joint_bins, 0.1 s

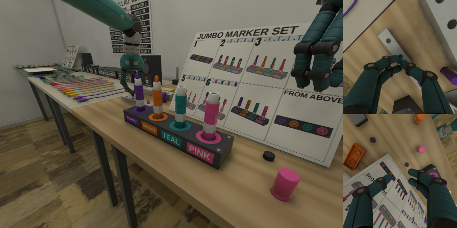R joints 128 35 -97 84 -66 76 103, 496 18 168, 0 0 -100, -84 55 0, 35, tips 0 -27 146, 12 26 147, -12 26 147. L joints 94 84 -96 67 -77 72 -38, 516 560 50, -3 11 -99, 77 -63 -10, 0, tips 0 9 145, 12 -9 147, -12 -3 144. Torso joints 437. Base. Head 40 25. Camera 174 59 207, 70 58 -42, 64 -77 0

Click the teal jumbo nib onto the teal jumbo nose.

128 128 128 128 128 128 128 71 128 128 128 128 128 128 128 128 128 135 129 130 134 126 135 135 0 128 129 129 128 128 128 128 128 129 128 128 128 128 128 128
